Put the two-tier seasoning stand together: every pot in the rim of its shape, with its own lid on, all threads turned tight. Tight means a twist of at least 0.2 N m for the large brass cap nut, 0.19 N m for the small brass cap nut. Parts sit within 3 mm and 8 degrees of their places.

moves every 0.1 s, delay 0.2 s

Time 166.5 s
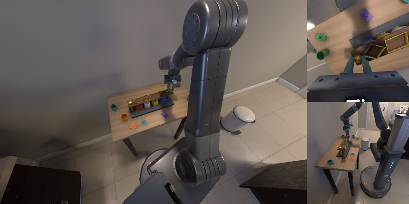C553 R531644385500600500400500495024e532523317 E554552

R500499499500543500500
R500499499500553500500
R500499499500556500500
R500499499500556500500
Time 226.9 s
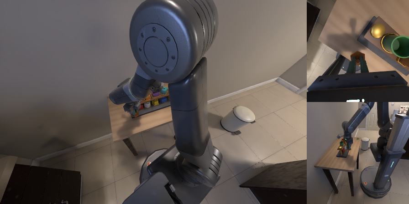C553 R471643339500600499548501588012e511517290 E554552

R524465540501507500500
R525475544500507500500
R525486544500507500500
R521501536500506499500
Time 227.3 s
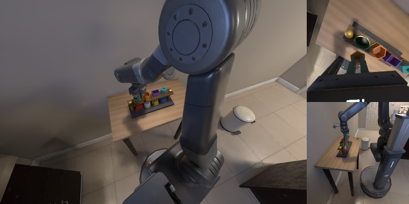C553 R480628356499600500556501583012e519515292 E554552

R515511524501505499500
R508510512
hold
hold
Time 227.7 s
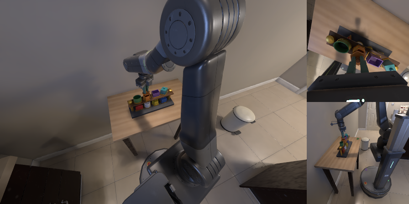C553 R487631368500600500562500578012e519518299 E554552

hold
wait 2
R501504500
R500508500499499500500
R500509500
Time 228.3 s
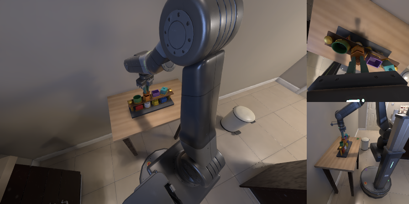C553 R487631368500600500562500578012e518518300 E554552

R501506500
R501505499
R501505499
hold
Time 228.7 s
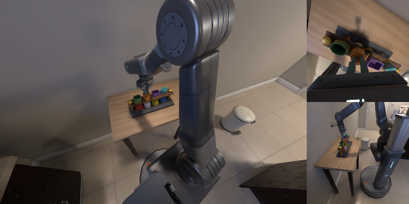C553 R487634368500600499561500579012e517519302 E554552

hold
R501501500500500501513
hold
hold
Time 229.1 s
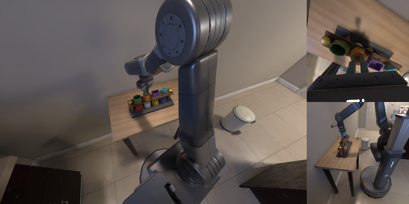C553 R487635368500600499561500579012e517519302 E554552

hold
hold
hold
R502498499
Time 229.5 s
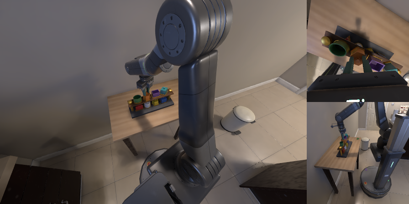C553 R487635368500600499561501579025e517519302 E554552

R505487499500501500500
R511476499500502500500
R528474500500504500500
R545481500500507500505
R556496500500509500500
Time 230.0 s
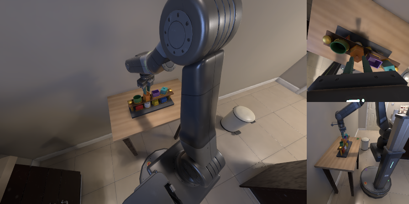C553 R490629368500600499563501578025e522516298 E554552

R561510500500510500500
R562519501500510499500
R560523501500509499500
R559526500500509499500
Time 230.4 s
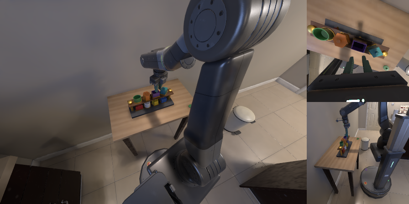C553 R514629368499600499573501569025e531514297 E554552

R558529500501509499500
R557531500501509499500
R556532500500509500500
R556533500500509500500
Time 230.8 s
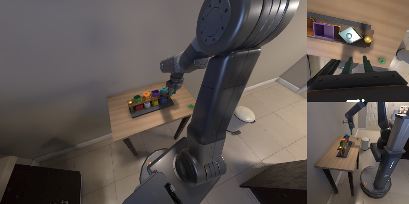C553 R538640369500600500581500558030e538516305 E554552

R555535500500509499500
R554536500501509499500
R552536500501508499500
R543531500500507499500
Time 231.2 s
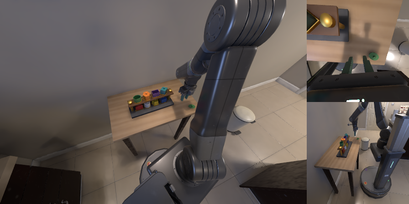C553 R562655369499600499588501547030e548523318 E554552

R530525500500505499500
R516514500
hold
hold
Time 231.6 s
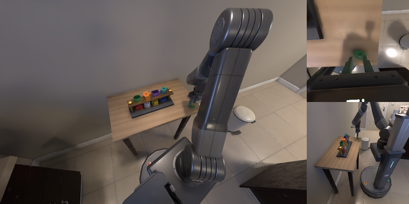C553 R578667369500600499592501539030e556529327 E554552

hold
hold
hold
R499499498
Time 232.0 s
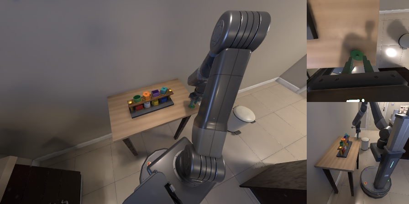C553 R578668370500600500592500539030e556530327 E554552

hold
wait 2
R499506499
R499513498500499500500
R500514499
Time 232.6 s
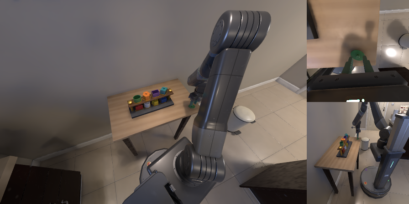C553 R578668369500600500592500539030e556530328 E554552

R500511499
R500506499
hold
hold
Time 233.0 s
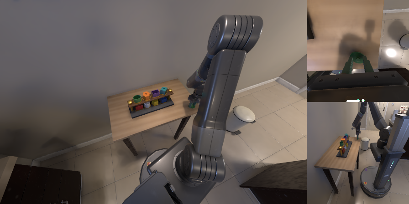C553 R578673369500600499592500539030e556533332 E554552

R500499498501500500470
hold
hold
R500500499
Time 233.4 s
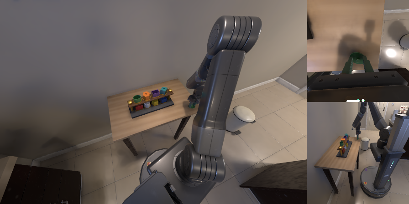C553 R578673369500600500592500539030e556533331 E554552

hold
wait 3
R493490499500499500500
R483480498500497500500
R469469497500496500500
